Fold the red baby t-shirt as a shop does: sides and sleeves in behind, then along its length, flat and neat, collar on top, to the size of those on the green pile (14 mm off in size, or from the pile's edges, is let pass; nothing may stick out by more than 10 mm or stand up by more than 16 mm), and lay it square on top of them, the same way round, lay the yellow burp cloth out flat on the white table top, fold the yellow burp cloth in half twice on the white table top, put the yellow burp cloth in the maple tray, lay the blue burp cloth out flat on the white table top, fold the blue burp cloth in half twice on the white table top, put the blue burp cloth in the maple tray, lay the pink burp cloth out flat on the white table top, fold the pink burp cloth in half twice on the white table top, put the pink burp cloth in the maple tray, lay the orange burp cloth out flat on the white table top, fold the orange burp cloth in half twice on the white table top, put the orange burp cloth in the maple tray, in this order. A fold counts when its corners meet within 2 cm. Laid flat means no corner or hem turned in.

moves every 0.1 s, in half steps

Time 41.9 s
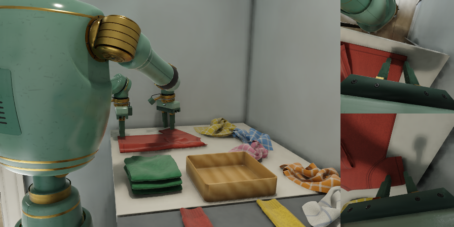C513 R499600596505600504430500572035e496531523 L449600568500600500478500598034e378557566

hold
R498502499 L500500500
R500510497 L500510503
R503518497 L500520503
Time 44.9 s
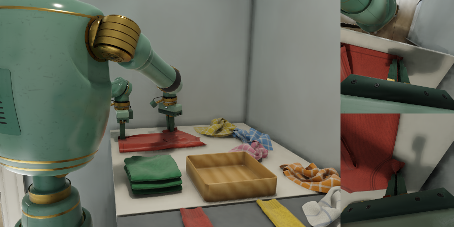C513 R501603594504600504430500572004e498533520 L449603565500600500479500598004e378559564

R504506495498500499500
L500504497
R503504497
hold
hold
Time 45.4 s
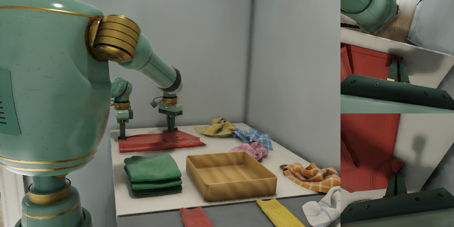C513 R502603593504600504430500572004e498533520 L450603565499600500479500598004e379559564

hold
hold
R501506498
hold
hold
R501504498
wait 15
R501506498
hold
R501504498
L498506499
hold
L498504499
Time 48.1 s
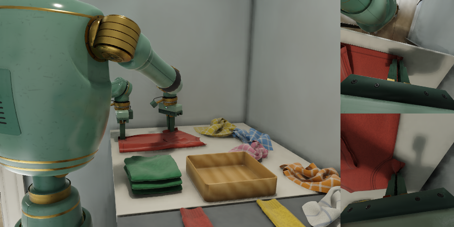C513 R502603593505600504430500571004e498533521 L450603565500600500479500598004e378559564

hold
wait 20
R503498497502502501500
R502492494500504503500 L498500499503498500500
R502486494500506503500 L500498497504498501500
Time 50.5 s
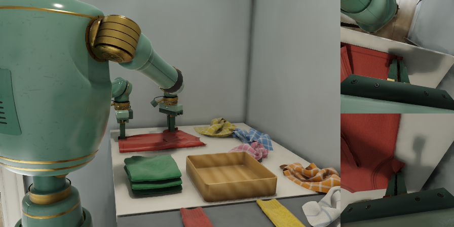C513 R502602593503600504432499573004e500533519 L450603565500600502478498598004e378559564

R502480494502506504500 L500496497504500501500
R504480493502506504500 L500492497504500501500
R503480490500508506500 L500492497506500500500
R502480488502508507500 L501492496507500501500
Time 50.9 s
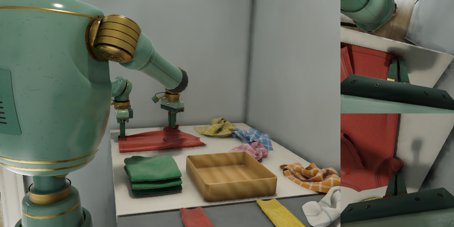C513 R503597591500600505436496577004e504533517 L450601564499600505478495597004e379559564

R503480487502508507500 L501492496506500502500
R503480484502510507500 L502492494507500501500
R504480483503512505500 L501492493507500501500
R504480480506516505500 L501490493509498502500
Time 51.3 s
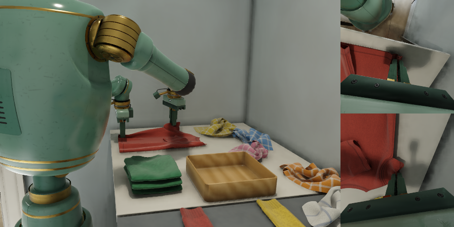C513 R504593588496600508443491581004e510534512 L450600563498599511478489597004e380558564

R504480477510522506500 L502490494512500502500
R506482474512526508500 L504490493513500503500
R506482471512526508500 L502490491512500505500
R506484468512524508500 L502492491510500503500
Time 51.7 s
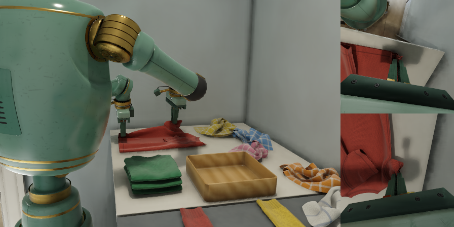C513 R505589582494598519460480590004e519536501 L451598562496598520478480595004e383557564

R506484468512524508500 L502492491512500502500e513488506
R506488468512526505500 L502492488513500503500e515484513
R506494468512528505500 L502496488513500503500e518484510
R509500468515526504500 L502498488513500503500e519486508
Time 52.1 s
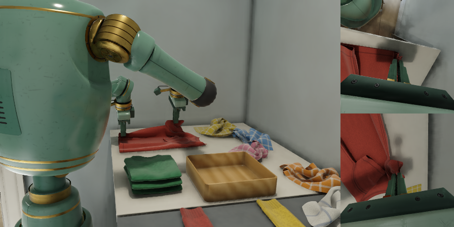C513 R506586575495595529480470593004e525539490 L451596559494595529478470593004e386554566

R509504468516524503500 L500500487515500504500e522484505
R507508467514524502500 L502500486515500504500e525484505
R507508467516526500500 L503500490516500503500e526482504
R509510468516526500500 L502502488516500503500e526482504
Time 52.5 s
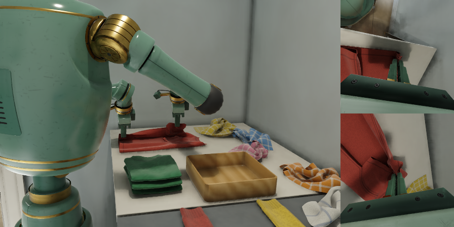C513 R508588567501591541498459591004e528542477 L452597557491591541479458589004e391551567

R509512471516524500500 L502500488515500504500e527480502
R506512471516522500500 L502500491513500503500e527480502
R505512475514522502500 L501500493513500503500e526480501
R504512480513518500500 L500502494513500503500
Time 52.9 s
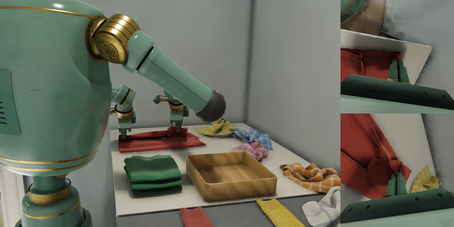C513 R510591562508586551514449585004e528545466 L452597555489586551481448583004e397546567

R503512481510514498500 L500502497512500502500e524480499
R502512486510510498500 L500502497512500502500
R503512487510508498500 L500502497510500503500e524480499
R503512487510508498500 L500504497510500503500
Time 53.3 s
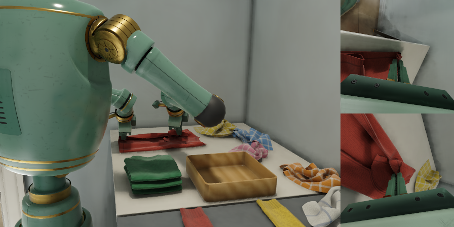C513 R510594558514582556519442579004e527547460 L452598555487581558482441579004e402542567

R501512490510508498500 L501504496509500502500e522484495
R501510493508508496500 L500504497507500501500
R501510493507506498500 L498504499507500501500e518484494
R500510494507504498500e484516484 L498504499506500502500e519482496
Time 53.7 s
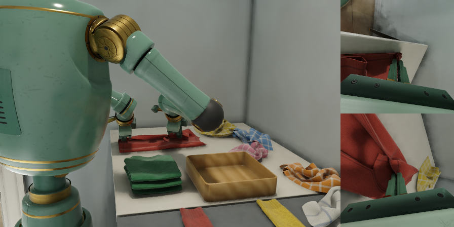C513 R511596557518578559522438575004e525549456 L452599554487577562482436575004e406539566

R501508496506504500500e482520485 L501502498506500502500e517486496
R501504496503504500500
hold
hold
hold
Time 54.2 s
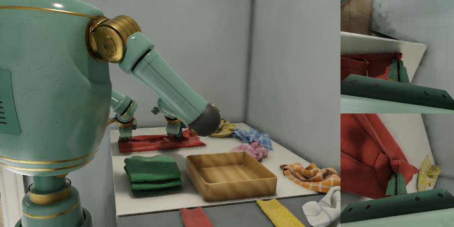C513 R511597556520577561523436573004e523552454 L452599554486575564483434574004e409537565

R498500496 L499500502
R497500495e491510492 L499500504e506488505
R497500495e488514490 L499498504e509482505
R497500495e489510491 L499496504e507486504
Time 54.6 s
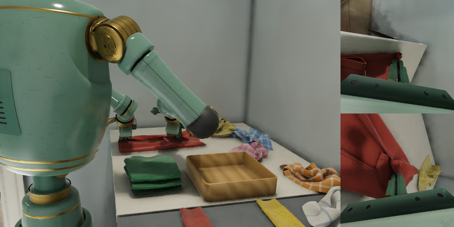C513 R511597555520577561523436573004e521553453 L452599555486575564483434573004e409535566

R497500495e492506494 L499498504e503492503
R498500496500500500506 L499498504500500500505
R498500499 L499498504
R499498502501500498508 L497496503500500500506
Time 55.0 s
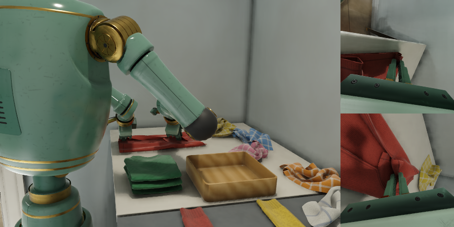C513 R510598555520577561523436573009e521554452 L452599556486575564483434573008e409534567

R500496503 L497496503
R502494504500500500505 L500496503502500501505
R500494506 L500494503
R500496506
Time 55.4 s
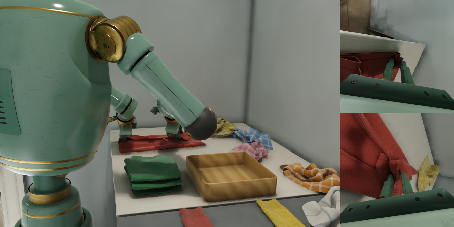C513 R510597556520576561523436573022e521554453 L452598557486575565484434573019e410533567

R500496503
hold
hold
hold
R496500492 L500498494498500499500
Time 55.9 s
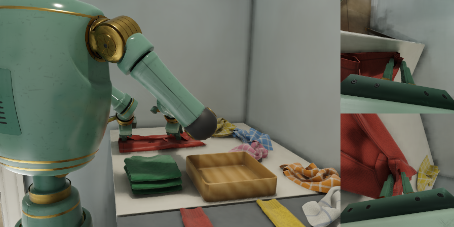C513 R510596556520577561523436573022e521554453 L452598557486575565484434573019e410533567

R496500483499500502500 L501498490497500500500
R495498478496500502500 L503498487497500500500
R494498476e497502482 L504498483
R492496478497500500500e491506482 L504498480496500499500
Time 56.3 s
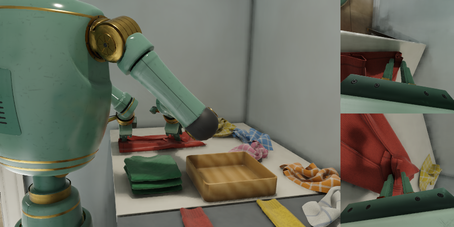C513 R510596552519578560523437574022e521554450 L453598554486576563484435574019e411533566

R494496479496500502500e492504485 L504496480
R496496486493500502500e498502496 L504494480494498498500
R495494493490500502500 L504490480491500498500
R498488499486500504500 L504486483484500497500
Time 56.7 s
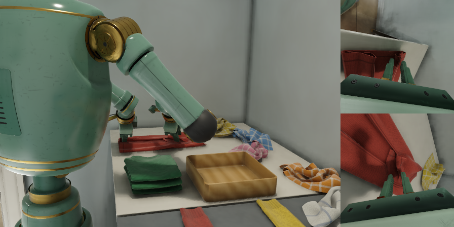C513 R508595548518580557524440577022e520554449 L454597550486579560482438577019e412532566

R500484500481500507500 L504482483478500495500
R499480502478500508500 L504480485475500495500
R499478502479500506500 L504478485475500495500
R500478500483500504500 L505478488480500496500
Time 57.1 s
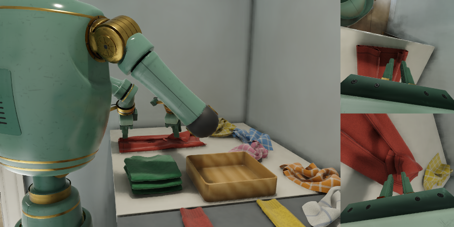C513 R508591549514589543527455585022e522553456 L455592546490589544480455587019e408532570

R500480500486500504500 L505480491485500496500
L502488494491500498500
R500496500497500500500
hold
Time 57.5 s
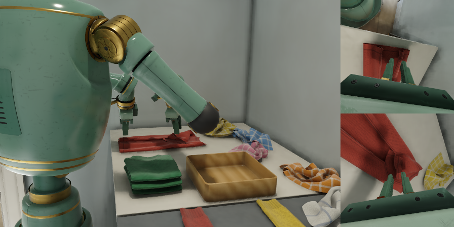C513 R508589549512592537528461588022e523552460 L455589544491592537480462590019e406532572

hold
R499500510496500502495 L499500507501500498495e493508499
R499500520493500502489 L497502516503500500490
R498500524492500504500 L493504523
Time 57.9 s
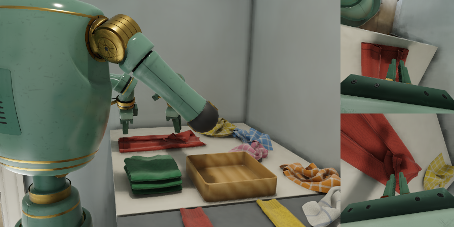C513 R508589551511593535528464589011e523552464 L455589546491592538480461590009e405533572

R498500527489500504496 L492504525
R498500530489500504500 L492506525503500500500
R500502531489500504495 L491508526503500500491
R501504530486500504500 L490510528
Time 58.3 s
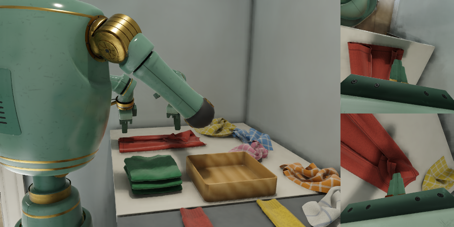C513 R508589557508596526529472592000e521551474 L454591552491591540480460589000e401534574

R501506530486500504500 L491512529
R501514530487500502500 L492514528
R501520524489500504500 L492518525
R500522513492500504500 L494520513
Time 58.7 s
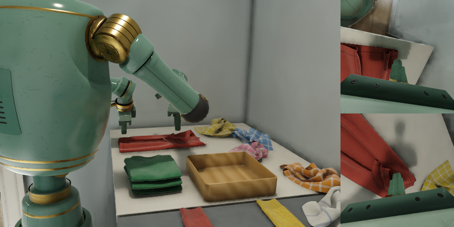C513 R509593564505599516530483594000e518550484 L452595558491591539480460589000e396536576

R500524503496500502500 L497520503
R500522497 L501518498e496520489
R498520493500500500500 L501518496
R500512494 L500510497
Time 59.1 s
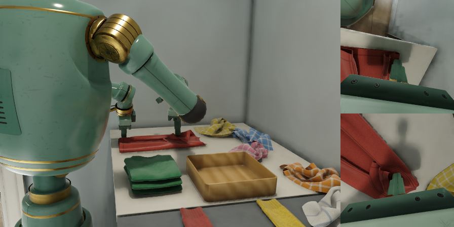C513 R509598564504599514530485594000e517551485 L452599559491591540480459589000e395540574

hold
hold
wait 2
R497500495 L500500494
R493500489 L501502490
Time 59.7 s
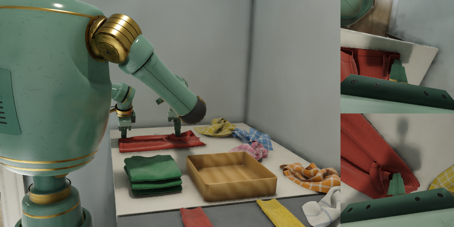C513 R508598563504599514530485594000e517552484 L452599558491591540480459589000e395541574

R494500485 L500502487
R497500482 L502500486
R494498479 L503500484
R491498479 L503502484
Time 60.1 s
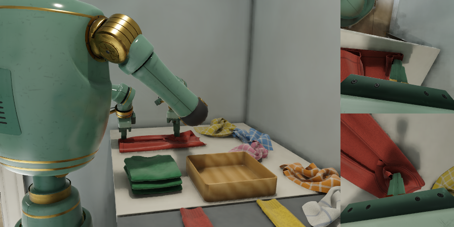C513 R507598559504599514530485594000e518552481 L452600555491591540480459589000e397541572

R491500479 L503502484498498499500
R492500478 L501500483
R492500475 L501500483
R494498474 L501502483497500500500
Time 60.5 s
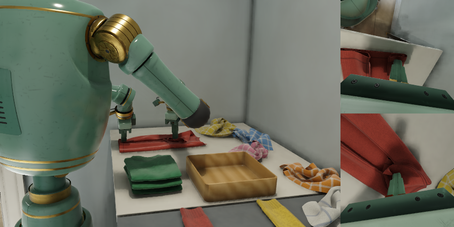C513 R506598555504599514530485594000e519553476 L453600552491592539479460589000e398541571

R492498475 L502502486
R491500474 L503500487497500500500
R491502474 L503500487496500499500
R492502475 L502502486
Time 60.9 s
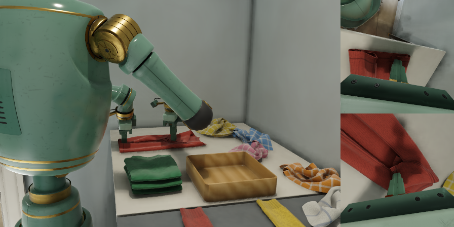C513 R504598549504599514530485594000e520553471 L454601548491593536479463590000e399542570

R491502479 L502500488496500499500
R490502481 L502498488496500499500
R491498482497496500500 L502496488494500498500
R491492482497494500500 L505492488491500498500
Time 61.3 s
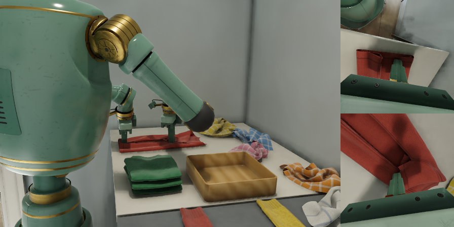C513 R502599544504599514529486595000e521553468 L454601546492594533478466592000e399542569

R493484486496494502500 L505484491491500498500
R495478488494492500500 L504478493491502498500
R496476492494492500500 L504476493491500498500
R497478495496494502500 L504480493493500499500
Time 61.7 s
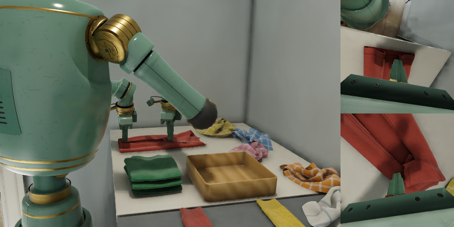C513 R501594542503599511524489597000e523551468 L455596544494596527478473594000e399541571

R497486497 L504488495496500499500
L500494497
hold
hold
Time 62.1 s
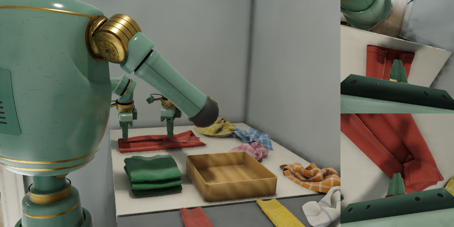C513 R500593542502599510522490597000e524550469 L455595543494597525478475594000e399540571

R498498499
R498488499e515468504 L501488498e512456513
R500470500e529430506 L501470498e524402521
R501456498e528412508 L500456500e525380516
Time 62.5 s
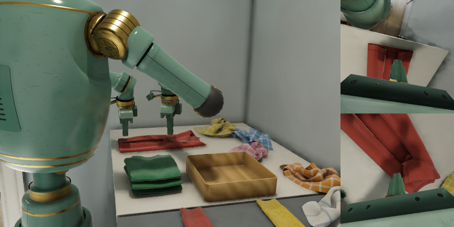C513 R501590542502599510522490597000e527542470 L456592543494597525478474594000e402529574

R498454499e520416507 L498454499e520386507
R498462499e512428505 L498460499e517400499
R500476500e509442502 L499474502e515418497
Re507468504 Le513450498
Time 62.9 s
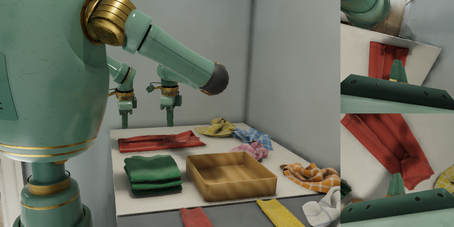C513 R500581542502599510523490597000e530526471 L455583543494597525478474594000e406507574

hold
R500500500 L500500500
hold
hold
